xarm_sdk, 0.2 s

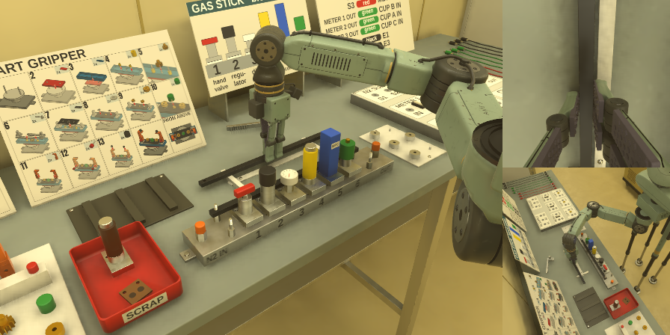R 751 -41 32, -1 0 -100, -100 1 1, 13. Base. Camera 96 460 526, 69 -47 -55, -58 -81 -4
arm.set_servo_cartesian([751.3, -41.4, 31.9, 179.7, -0.1, -90.7])
arm.set_gripper_position(95)
base.move(0.0, 0.0, 0.0)

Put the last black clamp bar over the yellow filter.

arm.set_servo_cartesian([751.1, -42.4, 45.3, 179.8, 0.0, -90.7])
arm.set_gripper_position(46)
base.move(-0.1, -0.1, 0.0)
